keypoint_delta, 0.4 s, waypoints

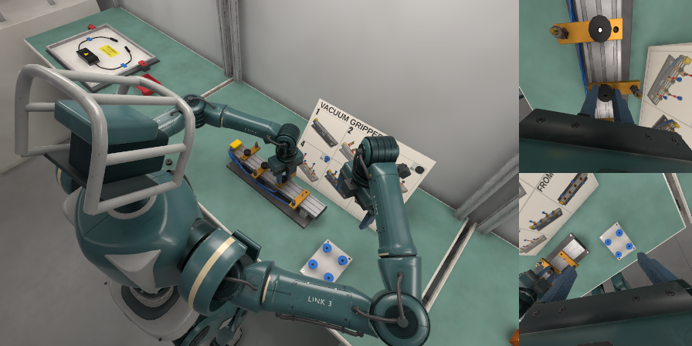R 240 647 387, 0 100 0, 33 0 -94, 110. L 88 827 603, 0 100 0, 88 0 48, 25. Base. Camera 923, 0 80 60, 100 0 0

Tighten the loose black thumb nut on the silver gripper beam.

R500500500 L500499500479501468522501531 B500500500
